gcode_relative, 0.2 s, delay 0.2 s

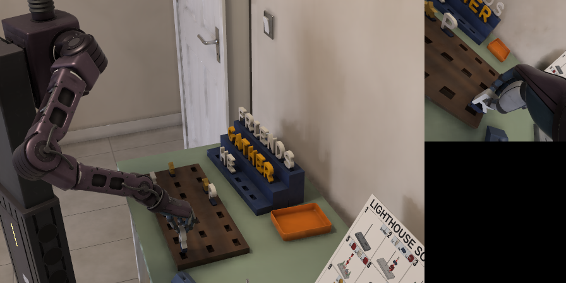R 154 -411 111, 5 -2 -100, 93 -36 5, 8, tips 13 29 104, 19 51 105, 5 50 105, -8 35 48, -18 34 44. Base. Camera -541 -1447 1063, 54 69 -48, 77 -64 -4

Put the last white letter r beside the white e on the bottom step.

G91 G1 X6.6 Y4.3 Z20.1 A0.0 B0.0 C0.0 S0.0
M100 (thumb) -1.0 -0.1 0.3
M100 (little) -0.2 1.0 -1.0
